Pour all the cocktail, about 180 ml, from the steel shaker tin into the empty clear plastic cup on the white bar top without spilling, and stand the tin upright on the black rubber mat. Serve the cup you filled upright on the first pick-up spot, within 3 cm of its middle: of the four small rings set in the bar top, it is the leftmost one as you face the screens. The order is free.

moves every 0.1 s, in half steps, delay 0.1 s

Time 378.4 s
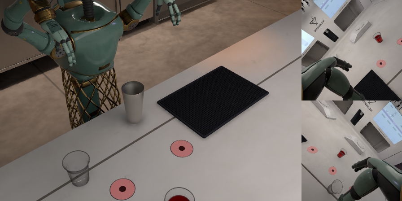C540 R431641473500600500564500423080t513490603i518589604m503590605e380633511 L514640533500600500436500577081t513510603i518411604m503411605e507629596

R499500504 L499500504
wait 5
R501500506
R502500508
R500498507
hold
hold
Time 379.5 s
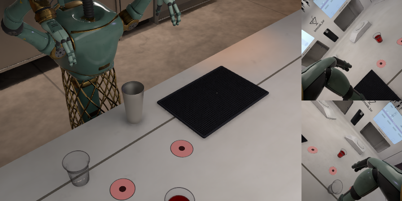C540 R431641474500600500564500423080t513490603i518589604m503590605e380633512 L514640533500600500436500577081t513510603i518411604m503411605e507629596

hold
R499504504 L501504503
R499514504e503516495 L501516503e502516497
R501528503e507530497 L501530506e501532496
R501542503e504540498 L501542506e501542498
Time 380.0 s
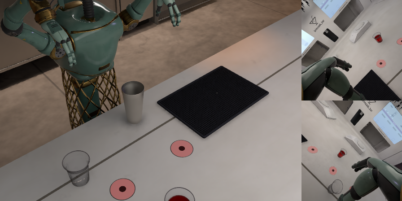C540 R431642474500600500564500423080t513490603i518589604m503590605e380635511 L514641533500600500436500577081t513510603i518411604m503411605e507630596

R501552506e498546496 L499552504e506546502
R501550506e498546496 L499550504e504544501
R499540504e504540498 L499542504e502542497
R499536504e506538499 L499538504e499540494
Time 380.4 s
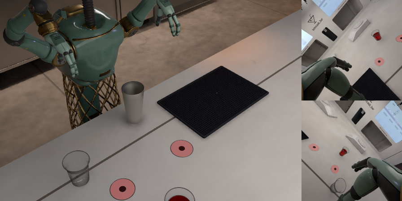C540 R431653474500600500564500423080t513490603i518589604m503590605e379644511 L514652533500600500436500577081t513510603i518411604m503411605e508640597

R499540504e504540498 L501540503e501542496
R501540503e504540498 L501540503e501542496
R501540503e504538498 L499540504e502542497
R501538503e506538499 L499538504e499540497
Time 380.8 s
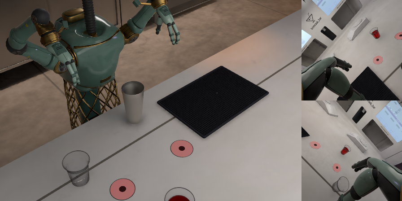C540 R431662474500600500564500423080t513490603i518589604m503590605e379653511 L514661533500600500436500577081t513510603i518411604m503411605e508649597

R499534504e507536500 L501534503e496538495
R499524504e512530501 L501524503e492534490
L499512504e496520492
hold
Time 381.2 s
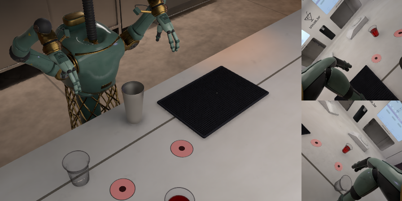C540 R431669474500600500564500423080t513490603i518589604m503590605e380661511 L514668533500600500436500577081t513510603i518411604m503411605e507657596

R501500506
hold
hold
R504506498502496494500 L489502498
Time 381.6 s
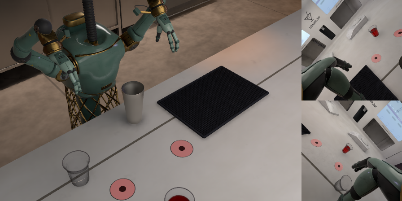C540 R431669474500600500564500423080t513490603i518589604m503590605e380662511 L514668533500600500436500577081t513510603i518411604m503411605e507658596

R509510494502490487500 L478504490
R512516489503486481500e486532471 L464510485
R513524487505486475500e484546463 L458518484
R514528486506486470500e480554465 L463530487495500504500
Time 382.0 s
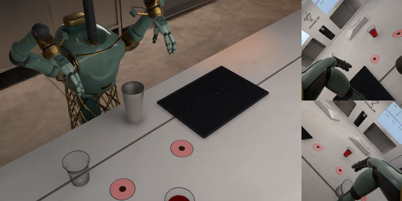C540 R434671472509600502569496428080t513490603i518589604m503590605e378665508 L510669531500600500436500577081t513510603i518411604m503411605e505657594

R516526484506486466500e481558468 L474538492491500510500
R514526486507488464500e478556475 L487538501487500515500
R512526489509490465500e475552483 L496536507485500519500
R509524490509494465500 L498534506484500520500
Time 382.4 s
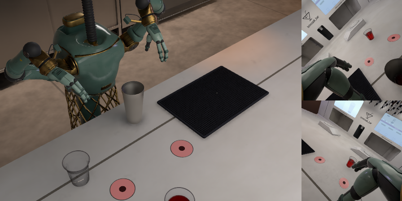C540 R437677468533594509573481434080t513490603i518589604m503590605e373678502 L503677528494600494436500577081t513510603i518411604m503411605e508659596

R506524487509498465500 L499532504483500522500
R501524484509500465500 L498532503484500520500
R500526483509502465500 L498534503484500520500
R497526483509506465500 L498534503484500520500
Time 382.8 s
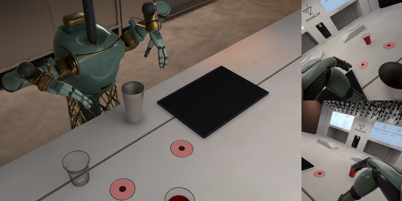C540 R440682465556581517568467434080t513490603i518589604m503590605e367689501 L502684528479596482436500577081t513510603i518411604m503411605e516665603

R497526483509508465500 L499534504482500519500
R495526482511510466500 L499534504482500519500
R492526483512512467500 L498534506484500520500
R490526483511514469500 L501534506484500520500
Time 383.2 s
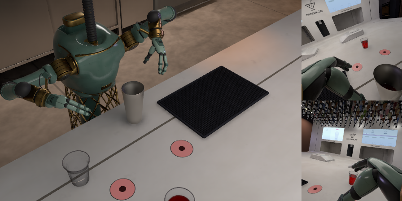C540 R440687460577562518553456428080t513490603i518589604m503590605e362700503 L502691528464588470436500577081t513510603i518411604m503411605e521672609

R486528481511518469500 L501534506484500520500
R485528480510520471500 L499536504484500520500
R482528480512520472500 L499536504484500520500
R479528481512522475500 L499534504482500519500
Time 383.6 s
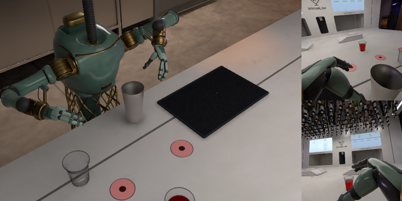C540 R437693455591540512532452418080t513490603i518589604m503590605e358708507 L501698528451577459436500577081t513510603i518411604m503411605e525681615

R477530480511524476500 L499536504482500519500
R476530482511526476500 L499536504485500519500
R473528482513528477500 L501534503485500519500
R471530483512528479500 L502534501484500520500
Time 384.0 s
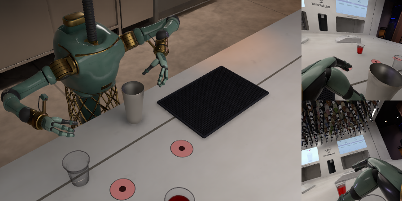C540 R432699449598521497507456411080t513490603i518589604m503590605e355715512 L500706528441563450436500577081t513510603i518411604m503411605e526690621

R472532484512530482500 L502536501484500520500
R472532484513532485500 L499536502482500519500
R471534485512532486500 L499534502482500519500
R470534487512532486500 L499534502484500520500
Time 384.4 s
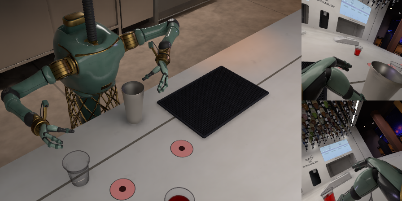C540 R426706444597508476480466408080t513490603i518589604m503590605e353717517 L500713527432546443436500577081t513510603i518411604m503411605e526697624

R471536490512530489500 L499534502485498519500
R472550495518522495500 L499530502486500517500
R473566501524514500500 L497526501487500515500
R476568508529510500500 L497524501488500514500
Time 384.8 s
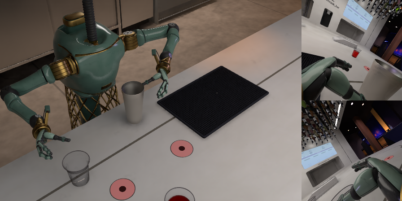C540 R419715441590504457458478412080t513490603i518589604m503590605e352716519 L500719527426529439436500577081t513510603i518411604m503411605e526703625

R478566514529508503500 L499524502491500510500
R483554518525506502500 L499522502492500509500
R489536517518504502500 L499520502493500510500
R497518512511502502500 L499514502496500507500
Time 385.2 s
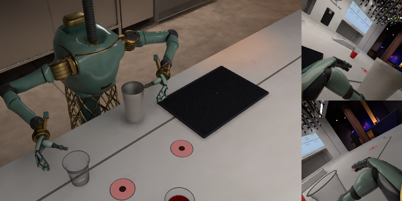C540 R414729443587514452453496412080t513490603i518589604m503590605e350715522 L499724526424517437436500577081t513510603i518411604m503411605e526712626

R498506506
hold
hold
hold
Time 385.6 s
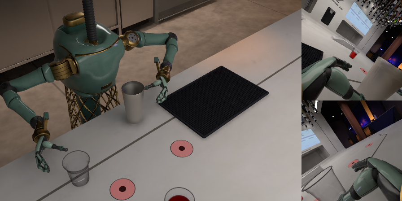C540 R413732444586517452452500412080t513490603i518589604m503590605e349714523 L499725526424514437436500577081t513510603i518411604m503411605e525716626

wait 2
R502498501 L500502507
hold
L499500504
hold
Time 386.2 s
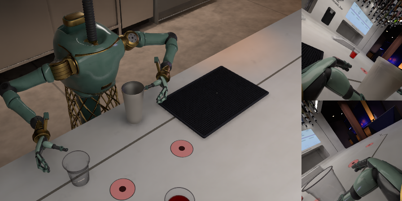C540 R414732444586517453452500412080t513490603i518589604m503590605e350714522 L499725527424514437436500577081t513510603i518411604m503411605e525715626

hold
R516502494 L487504491
R534506485 L470510477
R551508474 L455514463
R562508469 L446512454
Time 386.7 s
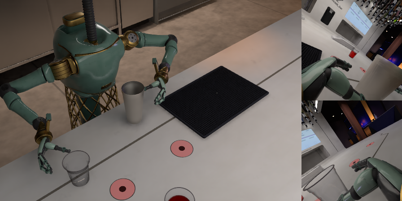C540 R417732442586517452452500412080t513490603i518589604m503590605e352713518 L496726524424514437436500577081t513510603i518411604m503411605e525719623

R561506471 L447508457e498544438
R554504474 L451504465e496534442
R541502482 L461502476e494526452
R528500490 L473502487e494518467
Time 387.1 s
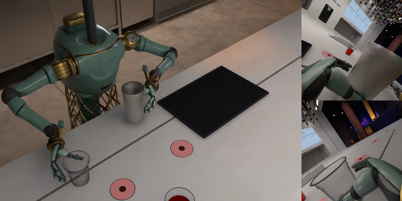C540 R430734434586517453452500412080t513490603i518589604m503590605e363705502 L485728514424514437436500577081t513510603i518411604m503411605e525729610

R514498497 L486500495e496508481
Le499502490
hold
R501498503
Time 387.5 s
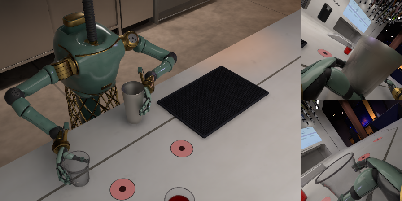C540 R434734433586517452452500412080t513490603i518589604m503590605e367703498 L481729511424514437436500577081t513511603i518411604m503411605e524732606

Rt500504501i500496501m500496500 Lt500496501i500504501m500504500
Rt500512501i500488501m500488500 Li500512501m500512500
Rt500511501i500487501m500488500 Lt500501500i500513501m500512500
Rt500512500i500489500m500488500 Li500502500m500512500
